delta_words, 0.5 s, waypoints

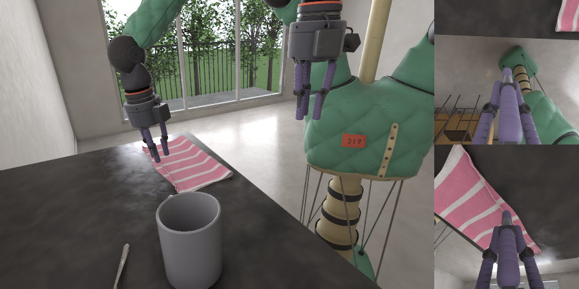R -158 278 569, 12 99 7, -86 14 -49, 26. L 157 136 433, 0 100 0, -85 0 53, 20. Camera 333, -1 41 91, 100 3 0

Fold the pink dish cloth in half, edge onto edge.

R right 42 down 4 near 93 tipnear 1 cw 1 tipleft 2 L right 0 tipaway 0
